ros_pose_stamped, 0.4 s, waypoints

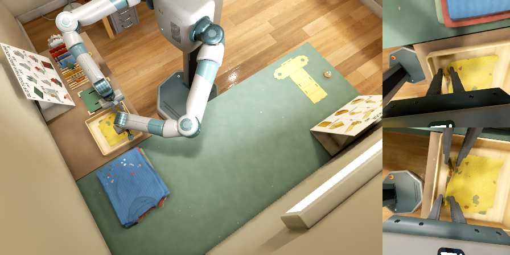R 576 -7 31, -1 19 -98, 97 -22 -5, 24. L 604 111 30, -9 -18 -98, 97 -25 -5, 24. Base. Camera 749 726 1452, -26 -24 -94, -69 72 1
right_pose: {position: {x: 0.5755, y: -0.0066, z: 0.0306}, orientation: {x: -0.779, y: -0.620, z: -0.058, w: 0.079}}
right_gripper: {position: 0.0242}
left_pose: {position: {x: 0.6043, y: 0.1112, z: 0.0298}, orientation: {x: 0.784, y: 0.613, z: -0.092, w: 0.041}}
left_gripper: {position: 0.0239}
base: {forward: 0.0000, left: 0.0000, turn_left: 0.000}

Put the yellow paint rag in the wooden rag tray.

right_pose: {position: {x: 0.5776, y: -0.0064, z: 0.0668}, orientation: {x: -0.782, y: -0.615, z: -0.062, w: 0.075}}
left_pose: {position: {x: 0.6062, y: 0.1114, z: 0.0677}, orientation: {x: 0.784, y: 0.613, z: -0.089, w: 0.044}}
